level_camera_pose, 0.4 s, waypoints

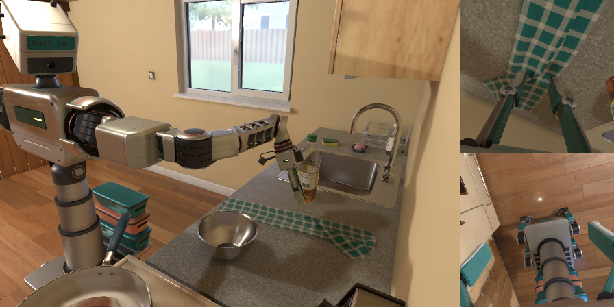R -844 356 710, 0 100 0, -84 0 54, 144. L 253 491 875, 35 91 -22, 28 13 95, 38. Camera 1499, 0 35 94, 100 -1 0
R289589427500600500416500554144 L563623469535591478528513595038

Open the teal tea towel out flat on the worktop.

L558624473531594485544500590038
